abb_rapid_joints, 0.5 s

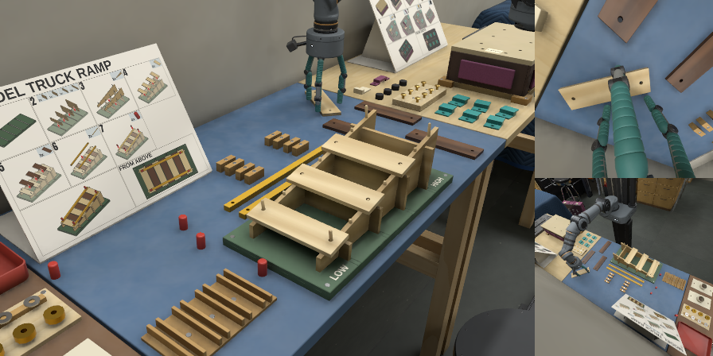R joints -12 10 77 47 -18 66 83, 712 50 5, -1 -1 -100, -99 14 1, 88. Torso joints 830. Base. Camera -75 1241 572, 55 -67 -50, -77 -64 0
MoveAbsJ [-12.0,9.7,76.7,47.3,-18.5,66.1,82.5], vmax, fine, tool0;
g_MoveTo 87.6;
Set_torso [830.3];
Set_base [0.0,0.0,0.0];

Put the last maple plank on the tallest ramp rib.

MoveAbsJ [-12.1,10.0,77.7,47.5,-17.5,64.2,82.8], vmax, fine, tool0;
Set_base [0.0,0.2,0.0];
